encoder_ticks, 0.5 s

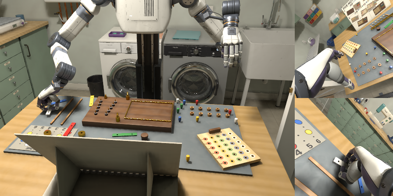R joints 14 46 -35 99 11 -98 110, 459 -414 870, 0 0 -100, 17 -99 0, 6, tips 18 32 106, 18 61 108, 6 44 65, -10 41 58, -21 41 52. L joints -12 40 36 140 52 -99 12, 368 388 1112, 0 0 -100, -100 0 0, 96, tips 15 12 123, 21 -106 124, 4 -106 125, -13 -107 122, -28 -104 102. Torso joints 840. Base. Camera 1418 181 1490, -87 -11 -48, -12 99 -2
2207,2570,1655,3175,2172,930,3296,6,18,32,106,18,61,108,6,44,65,-10,41,58,-21,41,52,1913,2502,2455,3639,2644,925,2181,96,15,12,123,21,-106,124,4,-106,125,-13,-107,122,-28,-104,102,840,0,0,2048

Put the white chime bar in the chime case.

2212,2580,1666,3201,2183,904,3288,2,18,34,104,19,57,106,6,44,65,-11,42,57,-21,41,52,1913,2502,2456,3639,2644,925,2181,96,15,12,123,21,-106,124,4,-106,125,-13,-107,122,-28,-104,102,840,0,0,2048
